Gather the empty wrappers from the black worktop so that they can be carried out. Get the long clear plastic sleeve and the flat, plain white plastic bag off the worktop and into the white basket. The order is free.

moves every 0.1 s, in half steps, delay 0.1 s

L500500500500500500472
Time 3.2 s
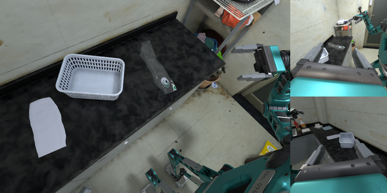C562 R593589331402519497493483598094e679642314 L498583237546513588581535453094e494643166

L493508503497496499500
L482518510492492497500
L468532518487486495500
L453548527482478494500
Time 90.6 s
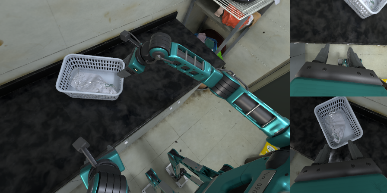C562 R497627344451585520528494596059e592608321 L484632261479591536586500551058e478616178

hold
hold
hold
hold
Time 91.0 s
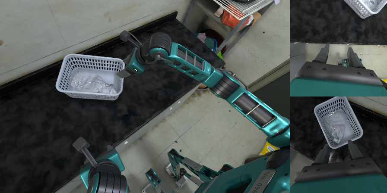C562 R497627344451585519528495596059e592608321 L484632261479591536586500551058e478616178

hold
hold
hold
hold
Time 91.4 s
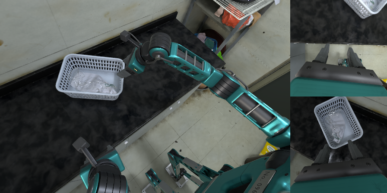C562 R497627344451585519528495596059e592608321 L484632261479591536586500551058e478616178

done
